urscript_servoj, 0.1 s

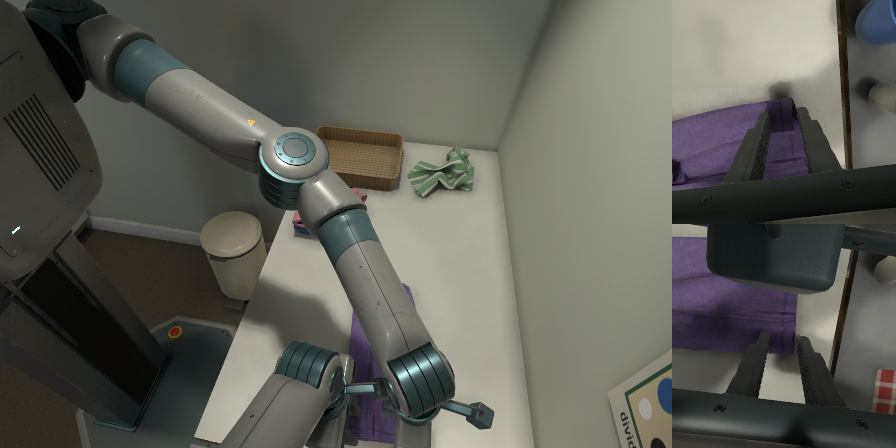R joints 75 32 -104 103 -121 65 -100, 608 -130 39, 22 7 -97, 0 -100 -7, 35. L joints 75 -13 -102 39 80 -72 -124, 709 -119 39, 10 4 -99, 0 -100 -4, 34. Torso joints 779. Base. Camera 624 -322 772, -13 66 -74, 98 19 -1
servoj([1.3111, 0.5668, -1.8212, 1.7935, -2.1062, 1.1319, -1.7476]) # right
rq_move(185) # right
servoj([1.3009, -0.2237, -1.7720, 0.6845, 1.3958, -1.2546, -2.1669]) # left
rq_move(187) # left
set_torso([0.779])
set_base([0.000, 0.000, 0.0000])

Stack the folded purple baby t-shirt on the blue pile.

servoj([1.3003, 0.5598, -1.8239, 1.7748, -2.1025, 1.1232, -1.7567]) # right
rq_move(191) # right
servoj([1.2822, -0.2629, -1.7749, 0.6117, 1.3902, -1.2475, -2.1981]) # left
rq_move(192) # left
set_base([0.000, 0.000, -0.0001])
